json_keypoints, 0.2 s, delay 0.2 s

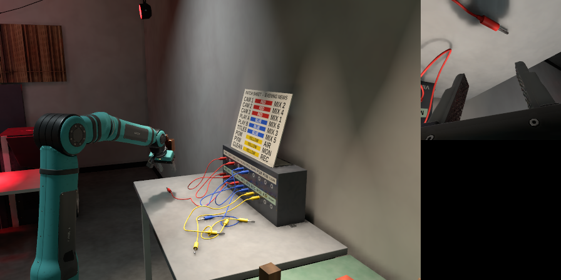R 426 667 128, 26 51 -82, -89 45 0, 60. Camera 386 -944 604, 15 97 -20, 99 -16 -1
{"arm": {"points": [394.8, 605.2, 226.8, 461.8, 648.5, 128.7, 390.5, 684.5, 128.3]}}

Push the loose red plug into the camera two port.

{"arm": {"points": [437.2, 575.4, 181.2, 476.9, 654.8, 91.1, 397.0, 654.9, 91.5]}}
